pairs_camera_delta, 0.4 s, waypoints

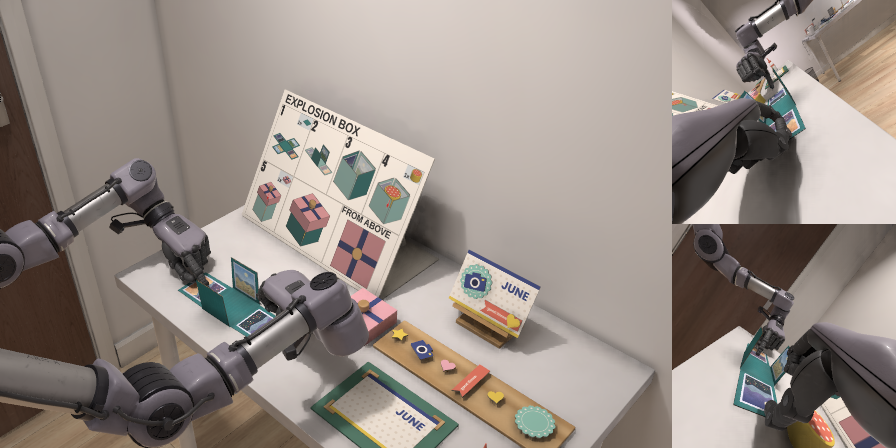R -127 155 1354, -37 37 85, -51 -85 15, 18, tips 15 7 120, 21 35 72, 5 43 74, -11 40 67, -27 37 59. L -295 117 1514, 22 88 43, -74 -13 66, 0, tips 33 -78 95, 26 -110 121, 5 -40 64, -11 -37 59, -27 -36 55. Base. Camera 974, -1 -81 -59

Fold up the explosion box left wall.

R: position x=-6 y=+14 z=+16 grip=-1 thumb thumb_x=+0 thumb_y=+0 thumb_z=+0 index index_x=+0 index_y=+0 index_z=+1 middle middle_x=+0 middle_y=+0 middle_z=+0 ring ring_x=+0 ring_y=+1 ring_z=-1 little little_x=+0 little_y=+0 little_z=+0 | L: position x=-2 y=+4 z=+2 rotation rx=+0.6 ry=-0.4 rz=+0.6 thumb thumb_x=+0 thumb_y=+0 thumb_z=+0 index index_x=-1 index_y=+7 index_z=+2 middle middle_x=+0 middle_y=+0 middle_z=+1 ring ring_x=+0 ring_y=+0 ring_z=+0 little little_x=+0 little_y=+1 little_z=+0 | base forward=+0 left=+0 turn_left=+0.0
